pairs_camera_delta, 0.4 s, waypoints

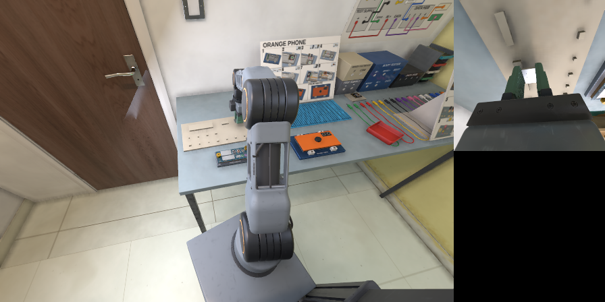R 59 -150 771, 0 63 78, 23 76 -61, 23. Base. Head -27 51. Camera 545, 0 -64 -77

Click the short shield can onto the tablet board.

position x=-11 y=+89 z=-88 rotation rx=-0.6 ry=+0.6 rz=+0.7 grip=-5 | base forward=+0 left=+0 turn_left=+0.0 | head pan=+0.1 tilt=-0.1
